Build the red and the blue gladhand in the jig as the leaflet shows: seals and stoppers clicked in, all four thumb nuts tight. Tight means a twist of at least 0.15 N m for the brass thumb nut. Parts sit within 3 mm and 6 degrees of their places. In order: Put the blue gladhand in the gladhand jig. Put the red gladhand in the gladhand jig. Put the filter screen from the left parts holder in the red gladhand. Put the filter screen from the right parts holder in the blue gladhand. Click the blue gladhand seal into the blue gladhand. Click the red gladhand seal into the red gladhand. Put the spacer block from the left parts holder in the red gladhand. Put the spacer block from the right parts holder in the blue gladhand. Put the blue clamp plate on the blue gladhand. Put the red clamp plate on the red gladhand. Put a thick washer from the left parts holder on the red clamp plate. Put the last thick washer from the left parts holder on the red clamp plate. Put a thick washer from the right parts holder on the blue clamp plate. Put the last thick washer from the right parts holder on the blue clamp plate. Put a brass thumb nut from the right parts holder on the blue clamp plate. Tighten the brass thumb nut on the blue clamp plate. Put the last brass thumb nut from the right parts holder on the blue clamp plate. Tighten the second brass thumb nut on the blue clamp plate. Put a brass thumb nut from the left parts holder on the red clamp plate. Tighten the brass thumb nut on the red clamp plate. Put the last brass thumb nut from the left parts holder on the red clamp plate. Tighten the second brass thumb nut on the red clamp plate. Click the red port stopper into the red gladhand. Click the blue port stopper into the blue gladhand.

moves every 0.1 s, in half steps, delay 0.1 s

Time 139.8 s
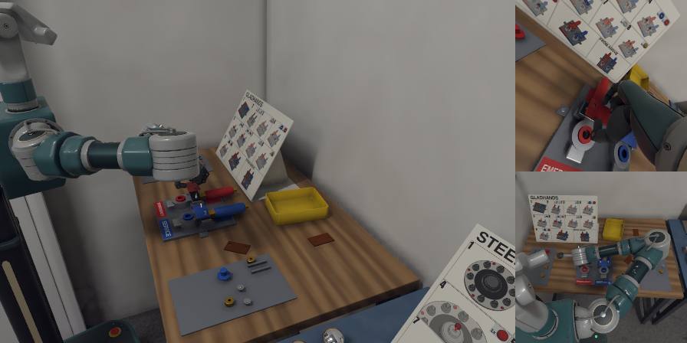C526 R447641507499600500593500536021t517522608i517569608m506545563r490543556l478542551e455574424

R496512502507500501500
R496512502505500502500
R496512502
R496510502
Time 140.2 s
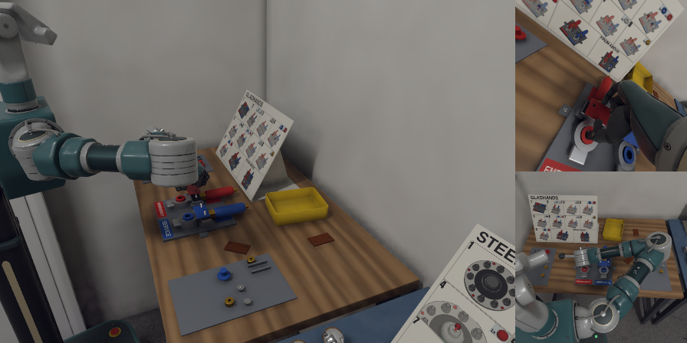C526 R446644507498600504593501536021t517522608i517569608m506545563r490543556l478542551e454576422

R496510502
R498510501
R498510501
R498510501
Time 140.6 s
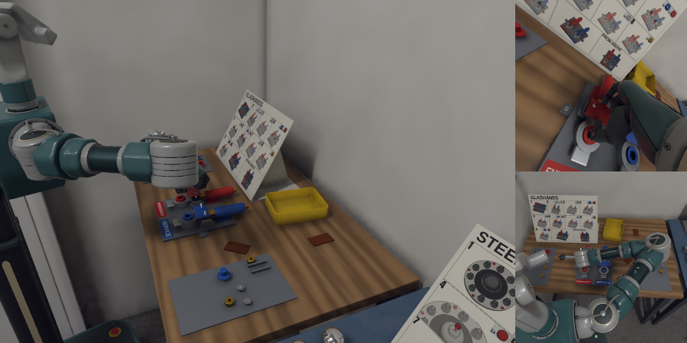C526 R446646507498600504593501536021t517522608i517569608m506545563r490543556l478542551e455577422

R497510499
R497510499
hold
hold
